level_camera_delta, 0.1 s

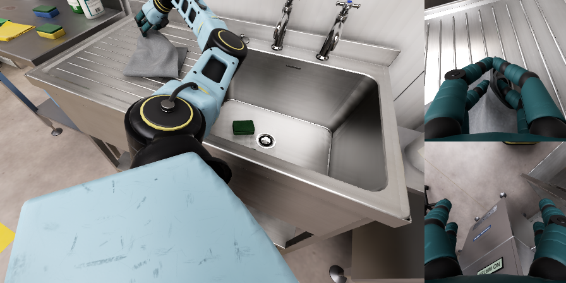R 427 269 -177, 0 100 0, -34 0 94, 112, tips 19 -66 131, 19 66 131, -19 66 131, -19 -66 131. L -252 317 762, -65 67 36, 58 13 80, 0, tips 19 2 132, 19 -8 133, -19 -14 132, -19 6 132. Camera 1303, 0 80 59, 100 0 0

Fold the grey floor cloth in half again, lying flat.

R500500500t500500500i500500500m500500500r500500500 L494511508500501501500t500483491i500526485m500525488r500475485
